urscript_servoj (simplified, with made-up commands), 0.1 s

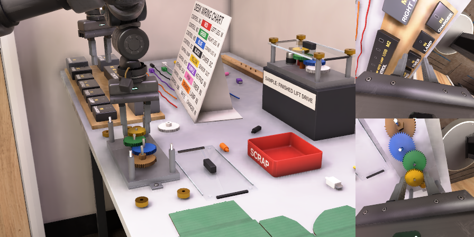R joints 108 25 -115 120 -67 6 -80, 452 -180 864, 0 0 -100, -99 14 0, 41. L joints 120 29 -111 125 -70 18 -66, 434 192 953, 0 0 -100, -94 -33 0, 35. Torso joints 653. Base. Camera 251 -1207 1272, 27 90 -35, 95 -30 -3
right: servoj([1.8828, 0.4415, -2.0020, 2.0880, -1.1776, 0.1006, -1.3934])
right: rq_move(159)
left: servoj([2.0911, 0.5027, -1.9316, 2.1887, -1.2258, 0.3119, -1.1498])
left: rq_move(174)
set_torso([0.653])
set_base([0.000, 0.000, 0.0000])

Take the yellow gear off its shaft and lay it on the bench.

right: servoj([1.8879, 0.4421, -1.9994, 2.0894, -1.1800, 0.1060, -1.3921])
right: rq_move(168)
set_base([0.000, 0.000, -0.0002])
